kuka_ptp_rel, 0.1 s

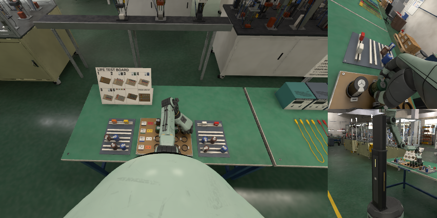R joints 3 24 60 -33 -101 116, 569 -142 67, 0 0 -100, -51 -86 0, 27, tips 20 34 149, 31 81 150, 8 78 150, -14 52 68. Torso joints 809. Base. Head 0 55. Camera 102 0 979, 57 0 -82, 0 -100 0

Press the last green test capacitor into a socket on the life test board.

PTP_REL {A1 -0.06, A2 -0.06, A3 0.09, A4 0.01, A5 -0.05, A6 0.03}
GRIP(28.5)
